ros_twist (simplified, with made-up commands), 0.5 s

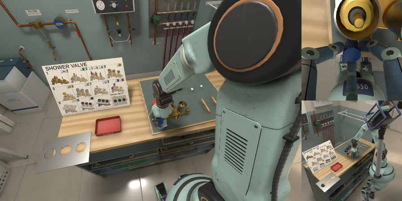R 347 39 75, -1 0 -100, -47 -88 0, 29, tips 0 -23 147, 20 10 148, -20 12 147. Base. Head -17 52. Camera 44 188 669, 59 -18 -78, -30 -96 0

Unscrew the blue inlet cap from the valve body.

twist: {linear: {x: 0.000, y: 0.000, z: 0.000}, angular: {x: 0.00, y: 0.00, z: 0.00}}
gripper: {position: 0.023}
thumb: {thumb_x: 0.000, thumb_y: 0.065, thumb_z: -0.041}
index: {index_x: -0.077, index_y: -0.044, index_z: -0.065}
middle: {middle_x: 0.074, middle_y: -0.045, middle_z: -0.062}
cmd_vel: {linear: {x: 0.000, y: 0.000}, angular: {z: 0.000}}
head: {pan: 0.00, tilt: 0.00}
